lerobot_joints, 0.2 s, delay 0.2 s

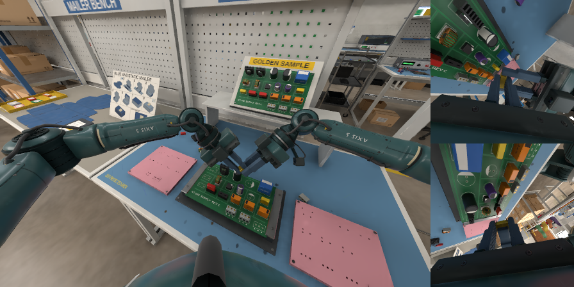R joints 75 55 -77 106 -58 66 139, 411 -105 137, -18 71 -68, -97 0 26, 25. L joints 83 23 -86 96 -68 55 -110, 412 -89 143, -19 -68 -71, 17 -73 66, 11. Torso joints 396. Base. Camera 115 -3 480, 78 -2 -63, -3 -100 0
{"right_j1.pos": 74.8, "right_j2.pos": 54.5, "right_j3.pos": -77.3, "right_j4.pos": 105.8, "right_j5.pos": -58.0, "right_j6.pos": 66.3, "right_j7.pos": 138.7, "right_grip.pos": 22, "left_j1.pos": 83.1, "left_j2.pos": 23.1, "left_j3.pos": -85.9, "left_j4.pos": 95.7, "left_j5.pos": -68.1, "left_j6.pos": 55.4, "left_j7.pos": -110.4, "left_grip.pos": 10, "t1.pos": 396.3, "forward.pos": 0.0, "left.pos": 0.0, "turn_left.pos": 0.0}

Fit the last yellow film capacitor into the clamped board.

{"right_j1.pos": 74.8, "right_j2.pos": 54.5, "right_j3.pos": -77.3, "right_j4.pos": 105.8, "right_j5.pos": -58.0, "right_j6.pos": 66.3, "right_j7.pos": 138.7, "right_grip.pos": 32, "left_j1.pos": 83.1, "left_j2.pos": 23.2, "left_j3.pos": -85.9, "left_j4.pos": 95.7, "left_j5.pos": -68.1, "left_j6.pos": 55.4, "left_j7.pos": -110.4, "left_grip.pos": 0, "t1.pos": 396.3, "forward.pos": -0.1, "left.pos": 0.3, "turn_left.pos": 0.0}
